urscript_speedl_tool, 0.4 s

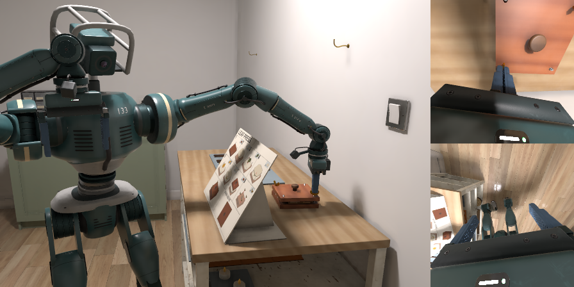R -305 182 729, 0 100 0, -85 0 -53, 110. L 365 446 1166, 0 100 0, 13 0 99, 2. Base. Camera 516, 0 23 97, 100 0 0

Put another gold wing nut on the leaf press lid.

speedl(in_tool([0.000, 0.000, 0.000, 0.00, 0.00, 0.00]), a=5) # right
rq_move(0) # right
speedl(in_tool([0.000, 0.001, 0.003, 0.00, 0.00, 1.35]), a=5) # left
rq_move(255) # left
set_base([0.000, 0.000, 0.000])
